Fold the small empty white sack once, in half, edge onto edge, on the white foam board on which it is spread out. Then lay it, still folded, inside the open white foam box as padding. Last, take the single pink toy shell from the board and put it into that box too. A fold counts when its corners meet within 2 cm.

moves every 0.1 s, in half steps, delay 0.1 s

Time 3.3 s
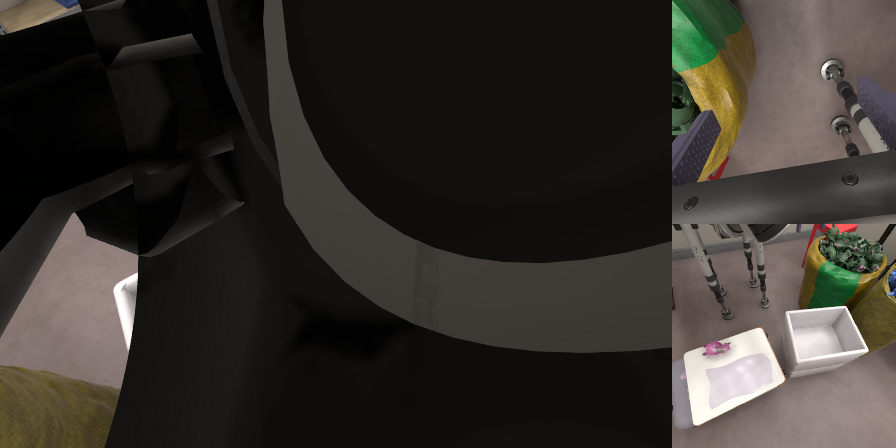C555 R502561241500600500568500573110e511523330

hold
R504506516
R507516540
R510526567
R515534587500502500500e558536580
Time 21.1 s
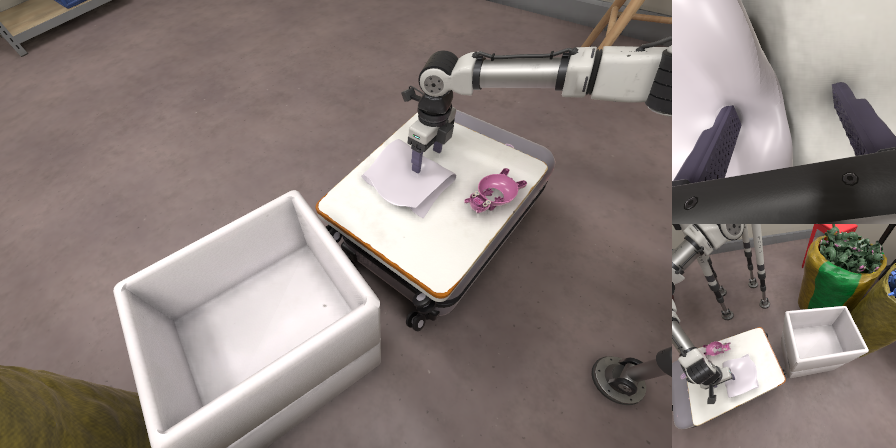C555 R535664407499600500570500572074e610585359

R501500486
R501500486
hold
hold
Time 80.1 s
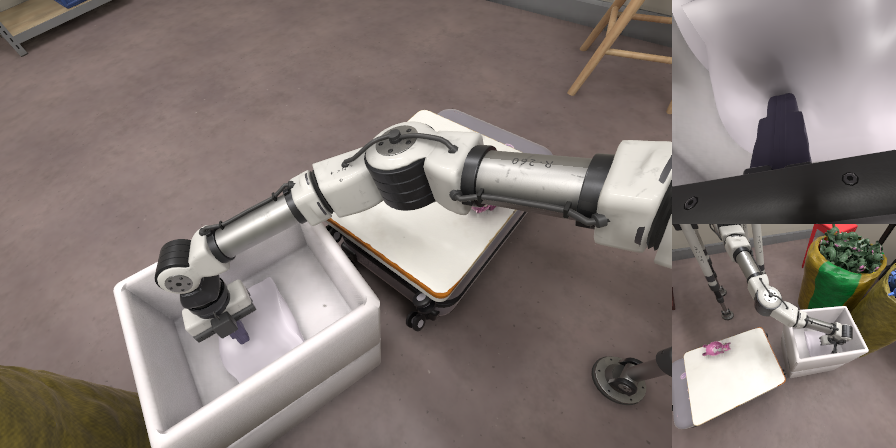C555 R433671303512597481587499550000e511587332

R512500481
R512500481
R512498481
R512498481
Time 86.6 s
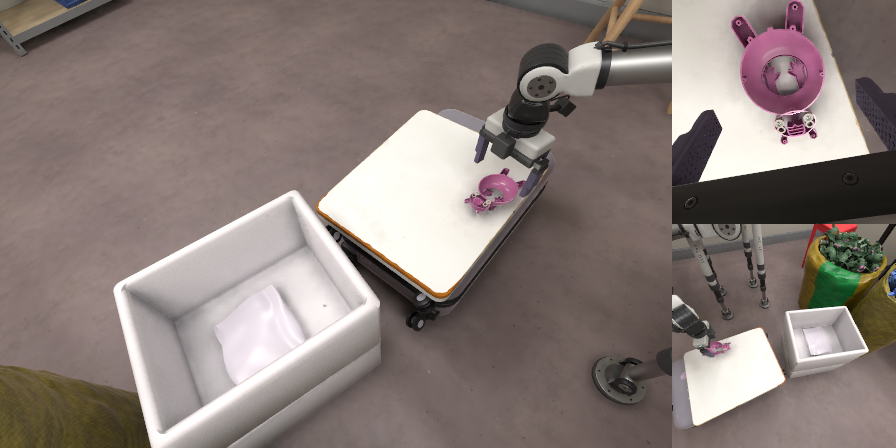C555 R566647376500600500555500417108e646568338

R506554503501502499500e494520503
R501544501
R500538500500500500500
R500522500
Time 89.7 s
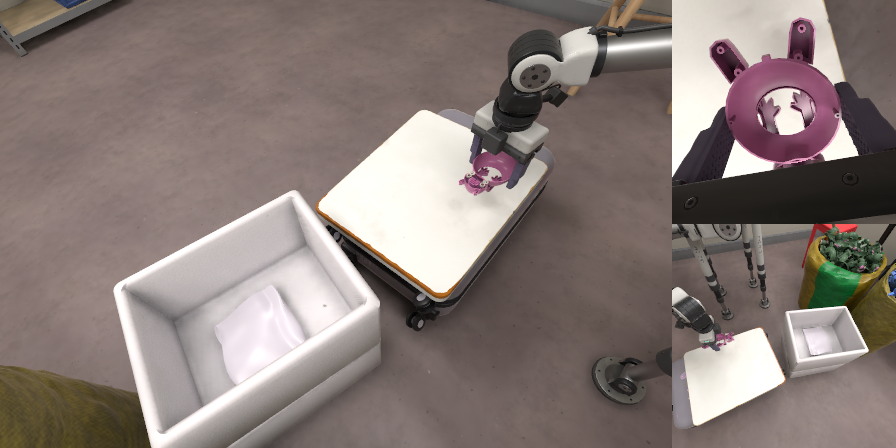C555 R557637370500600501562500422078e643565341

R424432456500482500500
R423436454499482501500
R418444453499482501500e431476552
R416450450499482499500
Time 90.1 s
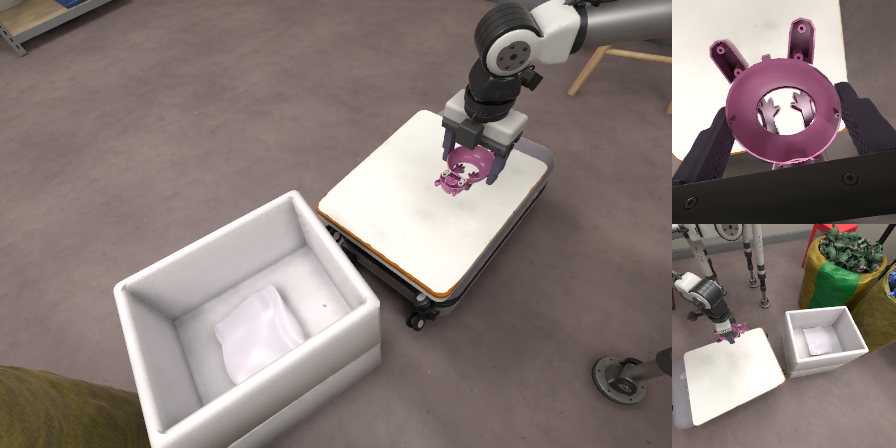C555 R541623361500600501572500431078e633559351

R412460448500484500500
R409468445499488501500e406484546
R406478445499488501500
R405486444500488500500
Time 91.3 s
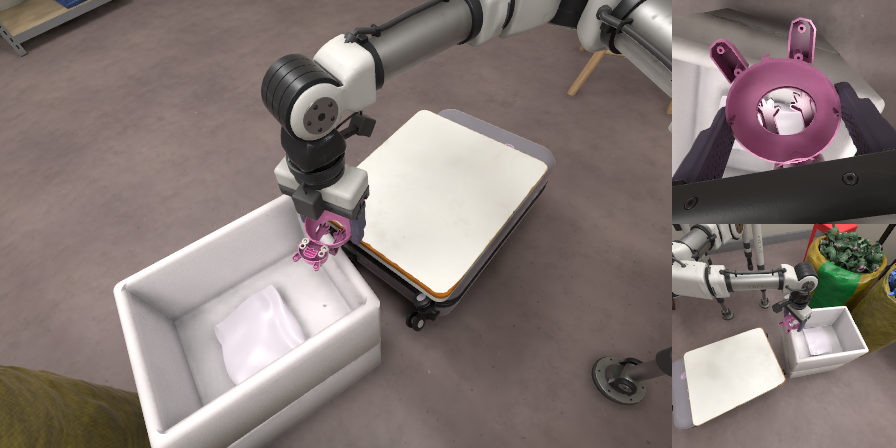C555 R483614327500600500588500452078e564553368

R405500444501488501500e391500464
R405500444501490501500e396494458
R405502444500490503500e403502454
R406506445499488501500e410504450
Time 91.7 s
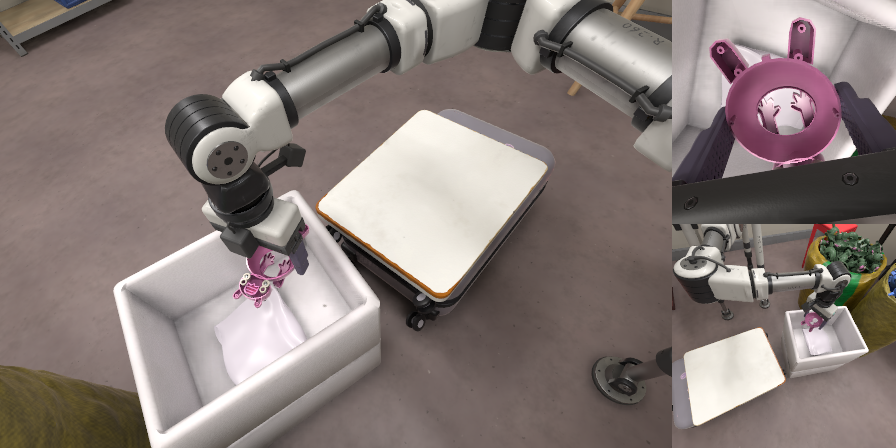C555 R463614315501600500591499459078e540553361

R412526448499488501500
R424550456501490501500
R449578471
R474600486e478550479
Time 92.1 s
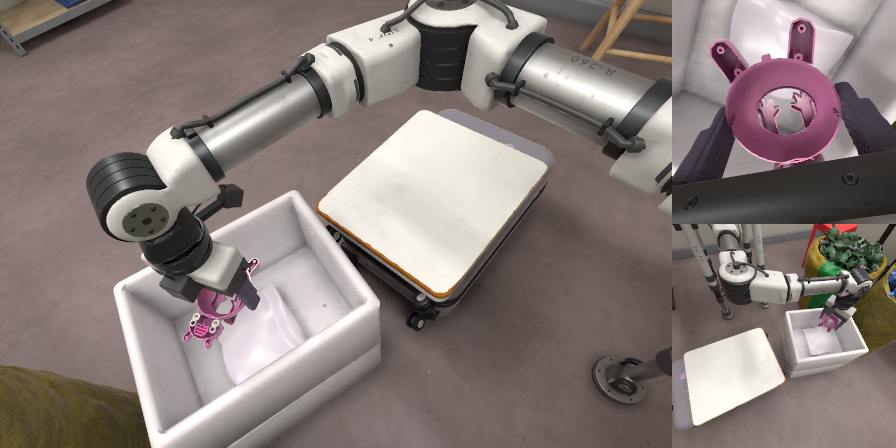C555 R444619303501600500594499467078e522557350

R492612497e493554490
R499610501e498552491
R501604501e500552492
R501592501e498548489
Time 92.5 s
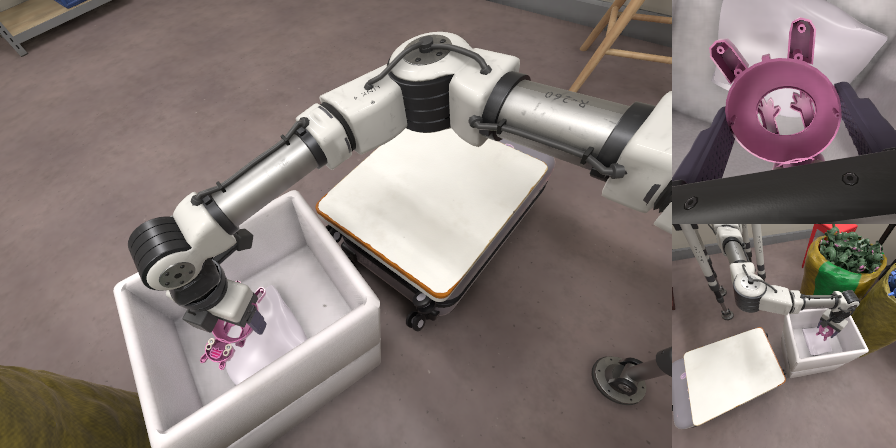C555 R441641302500600500594500467078e518568346

R501574501e500538492
R500556500e500530492
R500548500e500526492
R501548499e500524492
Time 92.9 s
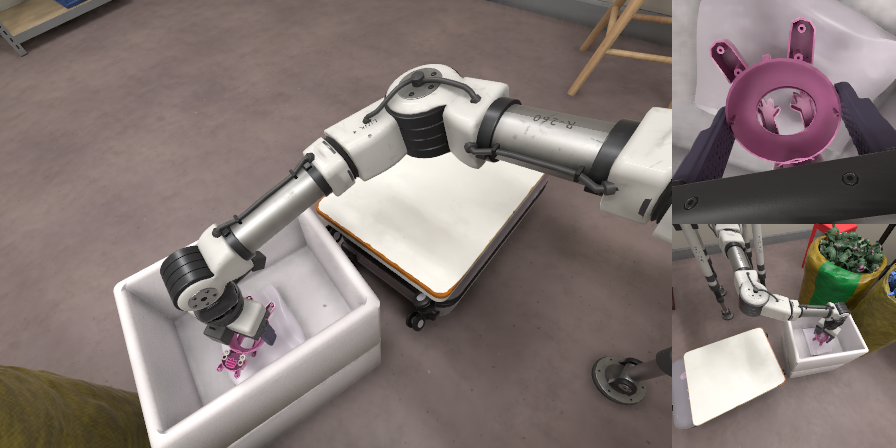C555 R441658302500600500594500467078e518576344

R501538499e499518493
R503526497
R503518497
R502516496
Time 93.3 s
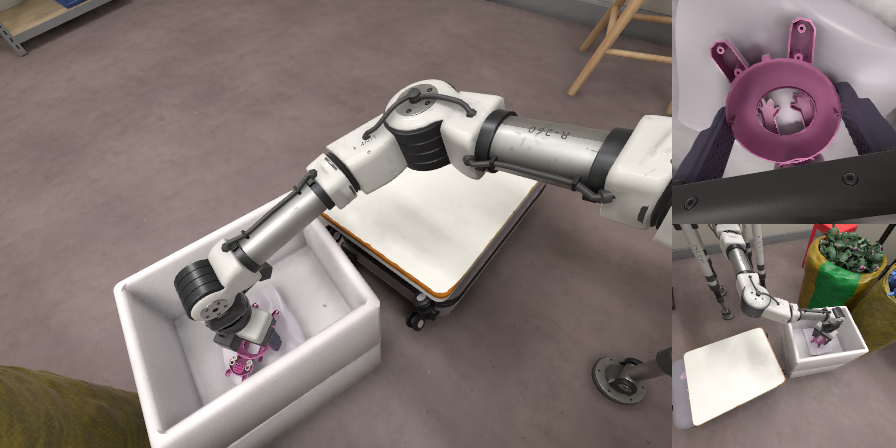C555 R441667301500600501594500467078e518580342

R500510497
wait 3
R500500500500500500522
hold
hold
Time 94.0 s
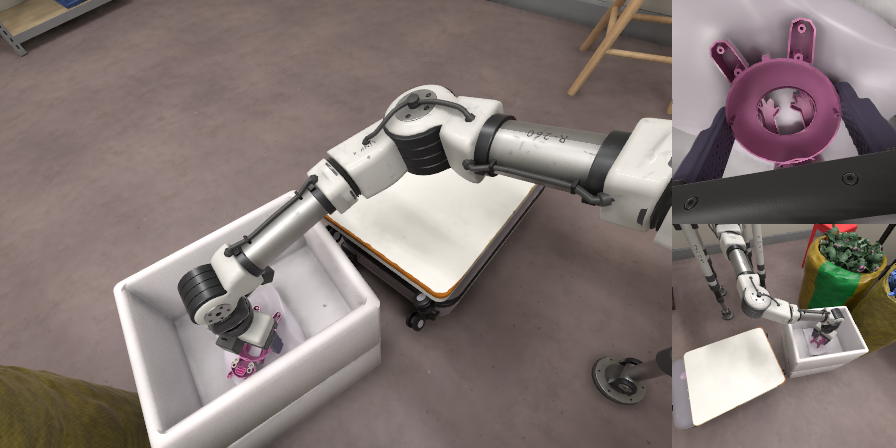C555 R441668301500600501594500467078e517582342

hold
hold
hold
hold
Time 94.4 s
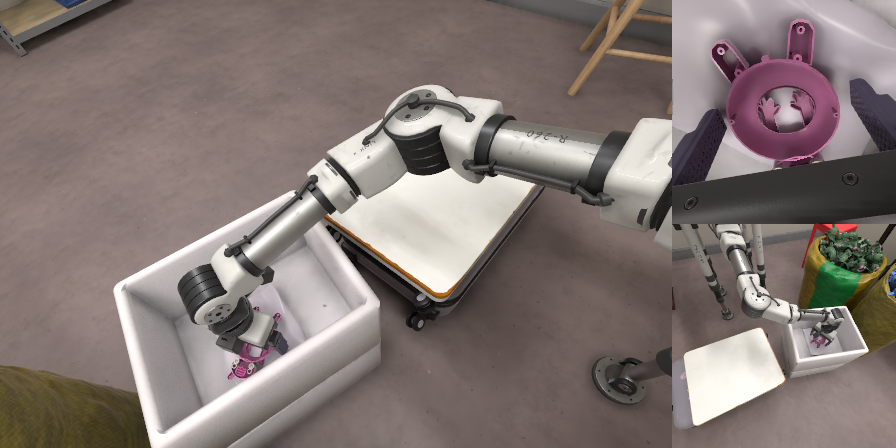C555 R441668301500600501594500467100e518582342

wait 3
R500488500
R500468500
R499446501
R501430501e499460514
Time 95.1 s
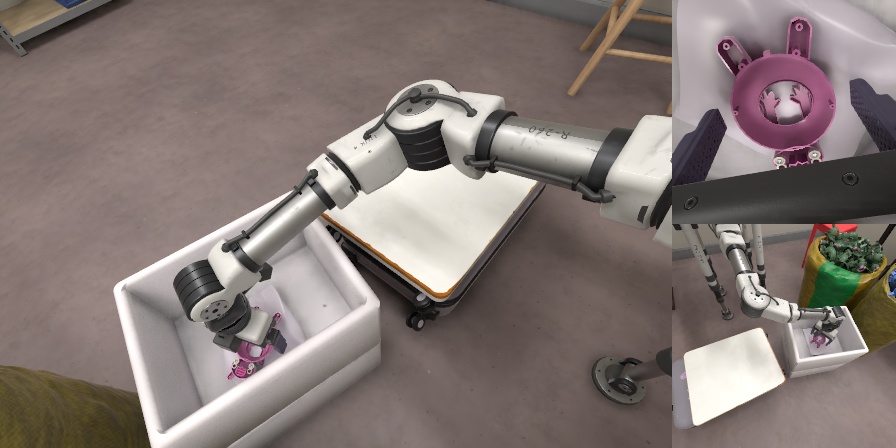C555 R441664301500600501594500467100e518581342

R500414500e501450516
R500402500e504448516
R499394501e505448514
R500392503e501448510
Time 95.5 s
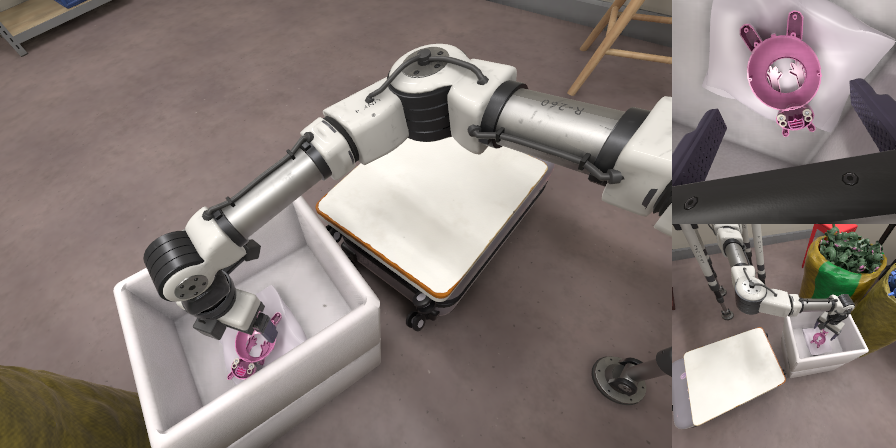C555 R441648301500600500594501467100e518571346

R500392500e502442509
R500392500
R508394503
R522398509e521450516
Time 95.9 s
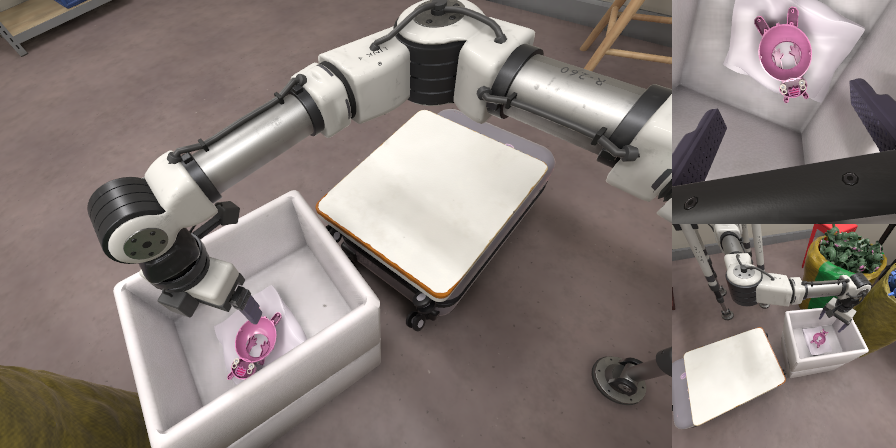C555 R442621301500600500594501467100e519559348

R546414517499500499503e541452530
R571438527e561464542
R591460533500500500505e574480548
R598468535e587484550
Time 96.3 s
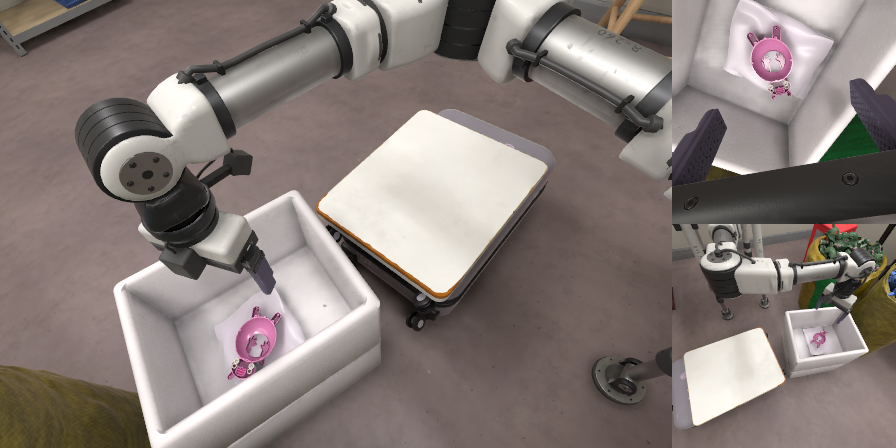C555 R453605305500600500595500467100e527550354

R599472537499500499505e590486545
R599474537e593486539
R599472537
R599474537
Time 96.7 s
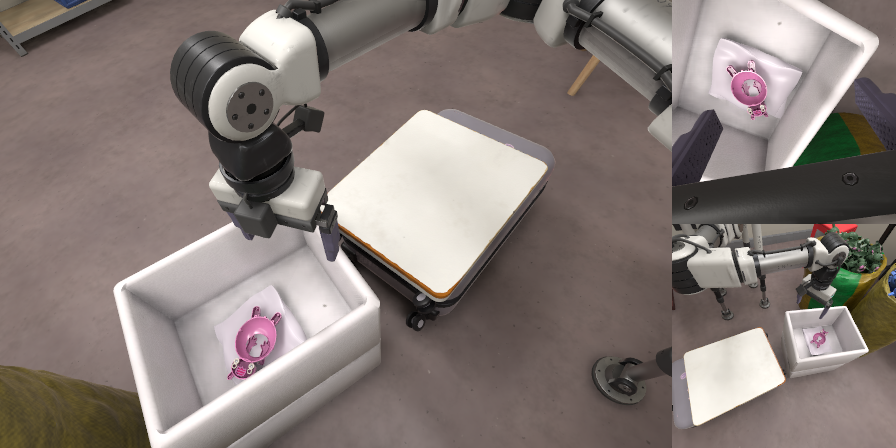C555 R472599312499600500595501467107e547547363

R586478532501500499503
R566482524
R540488514
R518496505499500499500
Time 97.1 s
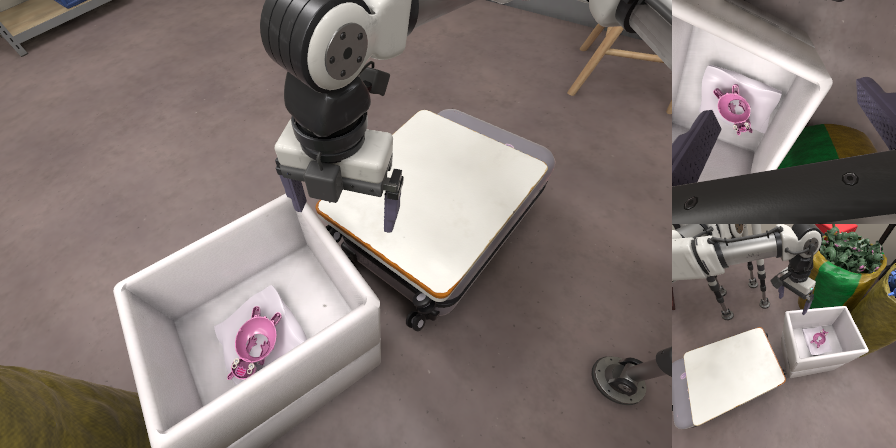C555 R491594319499600501595501468110e565545368

hold
hold
hold
hold
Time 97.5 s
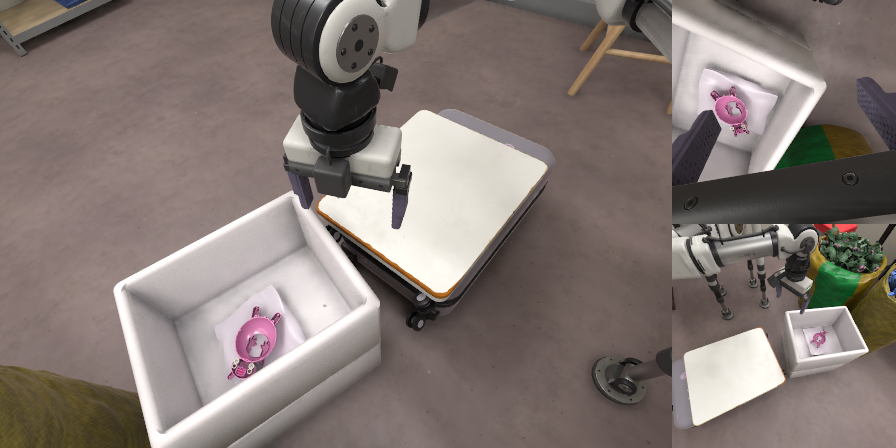C555 R492594319500600500595500468110e568546368

hold
hold
hold
hold
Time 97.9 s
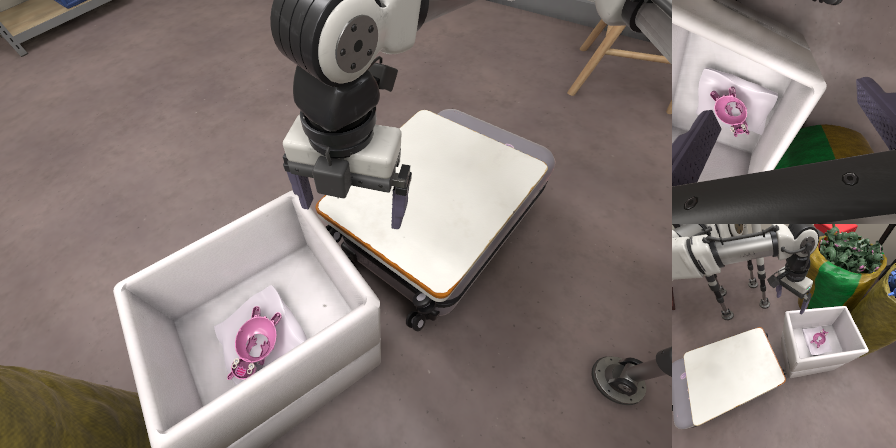C555 R492594319500600500595500468110e567546368

done
